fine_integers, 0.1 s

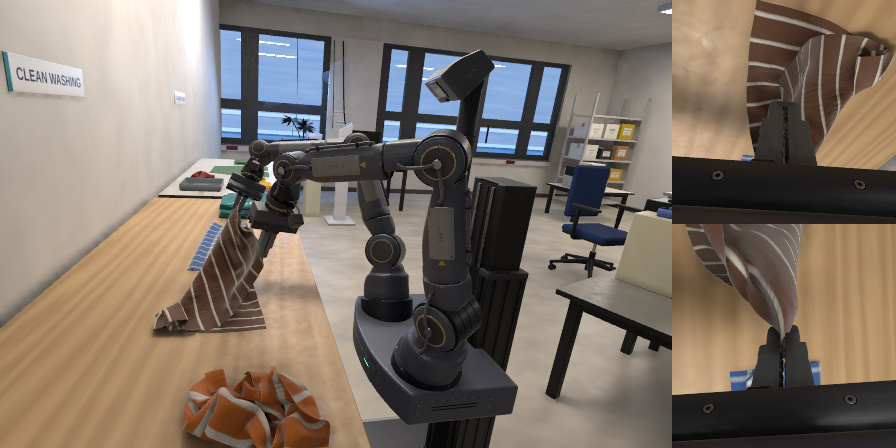R 524 -310 1005, 35 47 -81, 92 1 40, 2. L 441 -18 995, 27 -22 -94, 93 29 21, 2. Base. Camera 455 839 1318, -21 -94 -28, -98 19 7
52365,-30975,100473,-19545,-21905,-9535,199,44143,-1823,99504,16821,22191,-87,187,0,0,0

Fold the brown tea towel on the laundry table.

49893,-31414,102873,-19526,-22015,-9833,0,44280,-1142,102406,17526,20576,251,2,7,26,1
